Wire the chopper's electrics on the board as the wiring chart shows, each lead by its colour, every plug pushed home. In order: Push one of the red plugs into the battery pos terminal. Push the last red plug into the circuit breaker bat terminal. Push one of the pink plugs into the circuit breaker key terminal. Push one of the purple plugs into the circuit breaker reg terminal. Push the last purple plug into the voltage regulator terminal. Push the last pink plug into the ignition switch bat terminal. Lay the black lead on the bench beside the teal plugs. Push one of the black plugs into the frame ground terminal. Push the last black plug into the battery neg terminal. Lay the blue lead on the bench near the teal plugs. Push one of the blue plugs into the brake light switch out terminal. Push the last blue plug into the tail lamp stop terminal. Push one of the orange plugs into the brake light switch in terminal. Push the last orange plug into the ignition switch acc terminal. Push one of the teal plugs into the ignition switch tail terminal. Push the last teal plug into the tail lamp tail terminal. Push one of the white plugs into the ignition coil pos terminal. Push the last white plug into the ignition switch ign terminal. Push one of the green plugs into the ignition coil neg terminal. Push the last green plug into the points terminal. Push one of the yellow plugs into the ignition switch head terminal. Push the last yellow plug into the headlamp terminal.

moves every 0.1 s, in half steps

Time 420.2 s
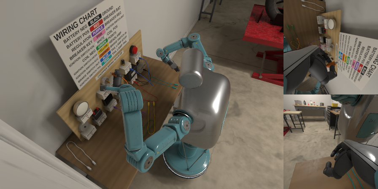C551 R561751524549582531544508410011t518529606i518566607m506544574e590692537 L464620380483483597532406489002t518466606i519442608m506456563e487671307

hold
hold
hold
hold
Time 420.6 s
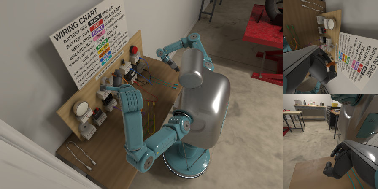C551 R561751524549582531544508410011t518529606i518566607m506544574e590692537 L464620380483483597532406489002t518466606i519442608m506456563e487671307

hold
hold
hold
hold
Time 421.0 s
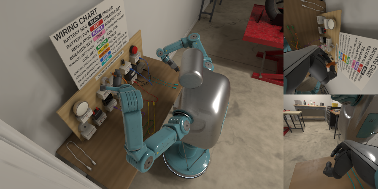C551 R561751524549582531544508410011t518529606i518566607m506544574e590692537 L464620380483483597532406489002t518466606i519442608m506456563e487671307

hold
hold
hold
hold
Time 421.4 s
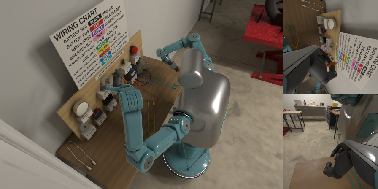C551 R561751524549582531543508410011t518529606i518566607m506544574e590692537 L464620380483483597532406489002t518466606i519442608m506456563e487671307

hold
hold
hold
hold
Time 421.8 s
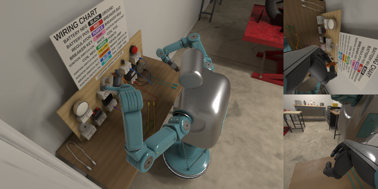C551 R561751524549582531543508410011t518529606i518566607m506544574e590692537 L464620380483483597532406489002t518466606i519442608m506456563e487671307

hold
hold
hold
hold
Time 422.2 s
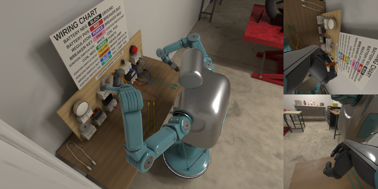C551 R561751524549582531543508410011t518529606i518566607m506544574e590692537 L464620380483483597532406489002t518466606i519442608m506456563e487671307

hold
hold
hold
hold
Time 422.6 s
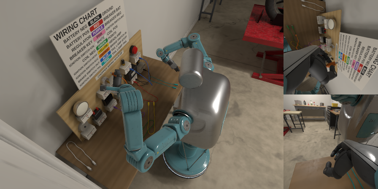C551 R561751524549582531543508410011t518529606i518566607m506544574e590692537 L464620380483483597532406489002t518466606i519442608m506456563e487671307

hold
hold
hold
hold
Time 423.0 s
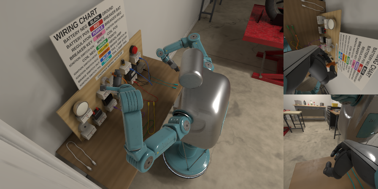C551 R561751524549582531543508410011t518529606i518566607m506544574e590692537 L464620380483483597532406489002t518466606i519442608m506456563e487671307

hold
hold
hold
hold
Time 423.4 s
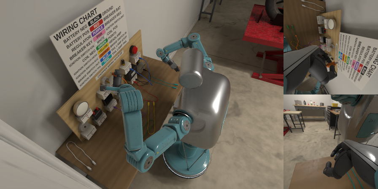C551 R561751524549582531543508410011t518529606i518566607m506544574e590692537 L464620380483483597532406489002t518466606i519442608m506456563e487671307

hold
hold
hold
hold
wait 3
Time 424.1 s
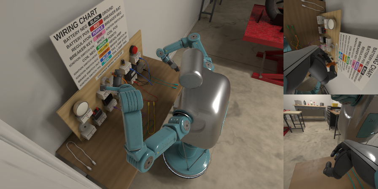C551 R561751524549582531543508410011t518529606i518566607m506544574e590692537 L464620380483483597532406489002t518466606i519442608m506456563e487671307

hold
L502500504
L505498510500502500500
L508498517500504500500
L511498524498504499500
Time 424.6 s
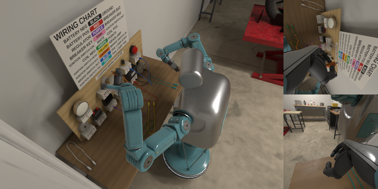C551 R561751524549582531544508410011t518529606i518566607m506544574e590692537 L464619381484482597532406488002t518466606i519442608m506456563e487670307

L514500530498504499500
L518500535498506499500
L520498540498508499500
L521498546498508499500
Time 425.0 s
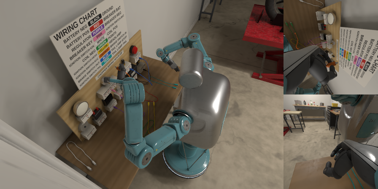C551 R561751524549582531544508410011t518529606i518566607m506544574e590692537 L468619388488484598531406488002t518466606i519442608m506456563e486668310

L527498552498510499500
L532496555498510499500
L535496562498510499500
L537498570498512499500
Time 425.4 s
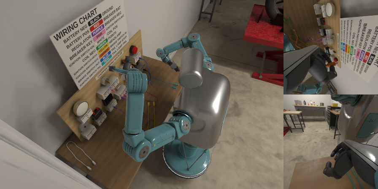C551 R561751524549582531544508410011t518529606i518566607m506544574e590692537 L475619401495485599529405487002t518466606i519442608m506456563e484663316

L538500575498514499500
L540500579498514496500
L545502580498514496500e493470545
L546502581497516498500
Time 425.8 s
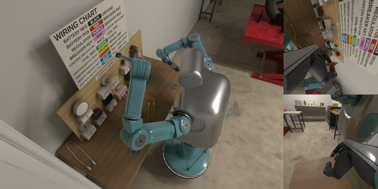C551 R561751524549582531544508410011t518529606i518566607m506544574e590692537 L484619418505487599526404486002t518466606i519442608m506456563e481658326

L547500579498516499500
L547498579498514499500
L548498577497514498500
L550500576497514498500e506472555
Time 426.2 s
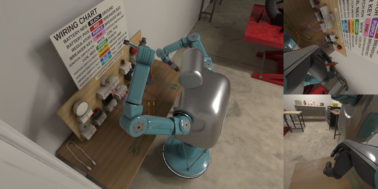C551 R561751524549582531544508410011t518529606i518566607m506544574e590692537 L495619434516489598523404486002t518466606i519442608m506456563e481651338

L552504575498510499500
L553508573499504502500
L554516576498502503500t501497499
L554522576498502503500
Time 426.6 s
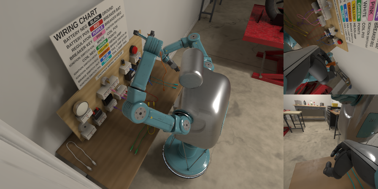C551 R561751524549582531544508410011t518529606i518566607m506544574e590692537 L506621450520491598523404487002t518466606i519442608m506456563e483645350

L554524576496502502500
L552526572496502502500
L549524566
L543524560499500502500
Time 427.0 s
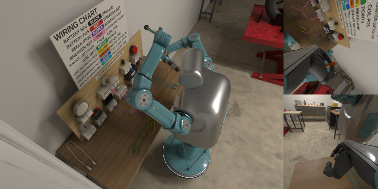C551 R561751524549582531544508410011t518529606i518566607m506544574e590692537 L517626466522494597525404488002t519466606i519442608m506456563e488641362

L537528554498502503500
L535530550e522488537
L533526546
L534520540499500502500
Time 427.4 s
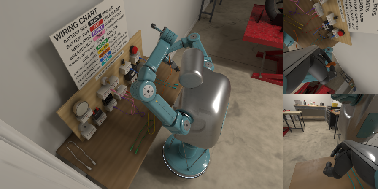C551 R561751524549582531544508410011t518529606i518566607m506544574e590691537 L524631476523495597526404489002t519466606i519442608m506456563e492639371

L530520535
L525518532499502502500
L519516526
L515512521
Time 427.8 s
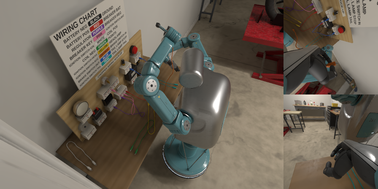C551 R561751524549582531544508410011t518529606i518566607m506544574e590691537 L530636484523496597527404490002t519466606i519442607m506456563e496638377

L512510515
L506506509499500502500
L502504504
hold
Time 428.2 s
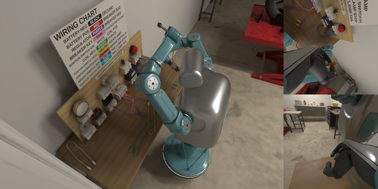C551 R561751524549582531544508410011t518529606i518566607m506544574e590691537 L532637486523497597528404490002t519466606i519442607m506456563e497638379

hold
hold
hold
L495508492498500499500
